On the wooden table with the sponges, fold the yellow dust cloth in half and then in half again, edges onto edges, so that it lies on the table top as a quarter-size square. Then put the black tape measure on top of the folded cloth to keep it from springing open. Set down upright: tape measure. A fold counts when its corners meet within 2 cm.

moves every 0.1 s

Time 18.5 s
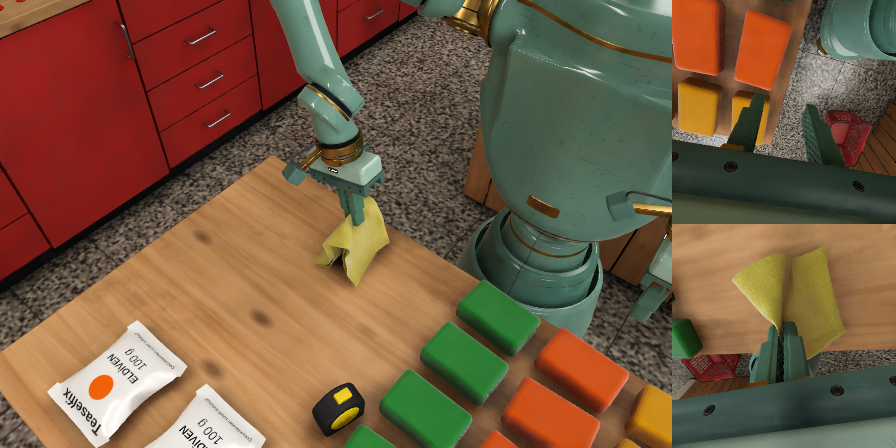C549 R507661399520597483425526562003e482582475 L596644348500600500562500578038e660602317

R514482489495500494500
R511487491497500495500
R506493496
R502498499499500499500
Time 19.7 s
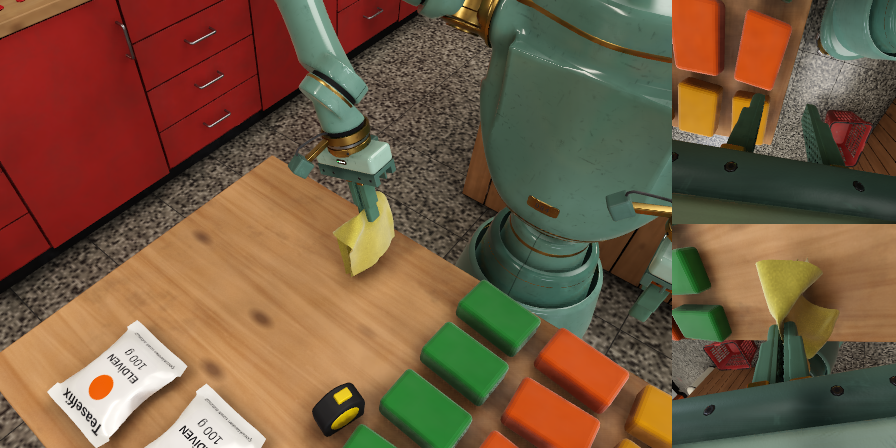C549 R512655395526594478428534560003e482582475 L596644348500600500562500578038e660602317

hold
hold
hold
hold
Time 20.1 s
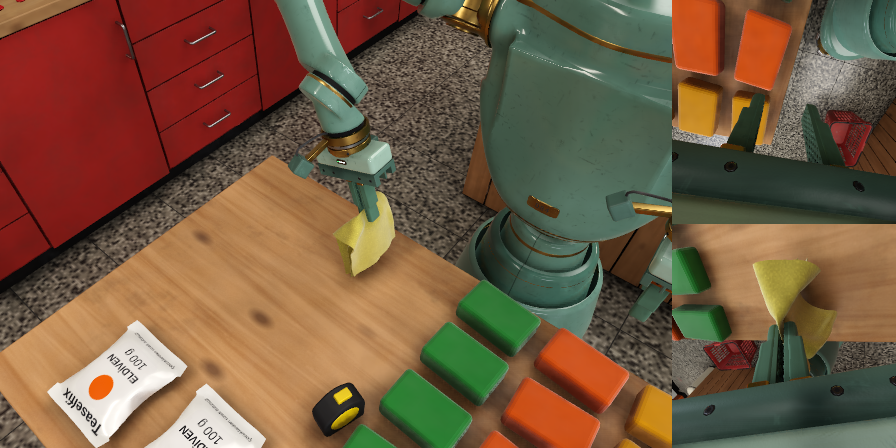C549 R512655395526594478428534560003e482582475 L596644348500600500562500578038e660602317

hold
hold
hold
hold
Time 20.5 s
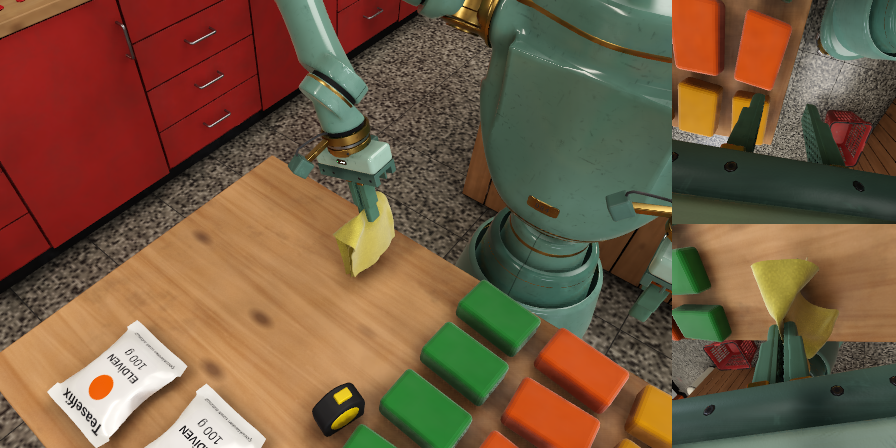C549 R512655395526594478428534560003e482582475 L596644348500600500562500578038e660602317

hold
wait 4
R495503505499500499500
R489507509498500497500
R484512513497500496500
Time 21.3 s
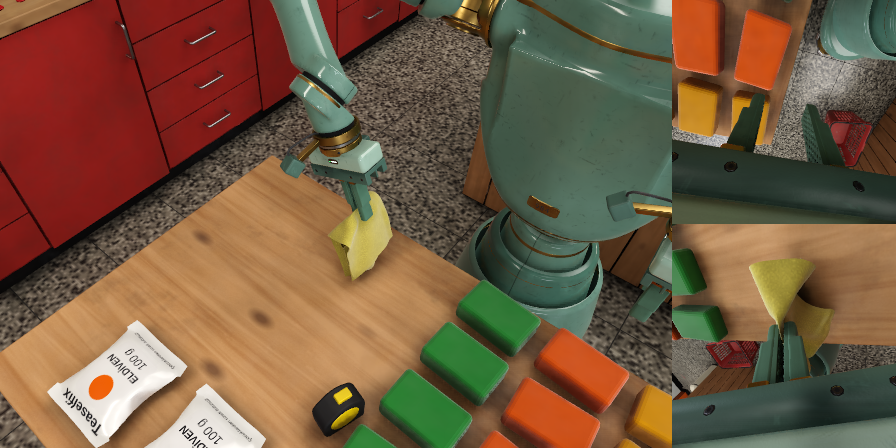C549 R508657398529593476428537559003e481584478 L596644348500600500562500578038e660602317

R481515516497500496500
R480518517497500497500e500515522
R480520517497500497500e501512519
R479521517497500497500e501512517
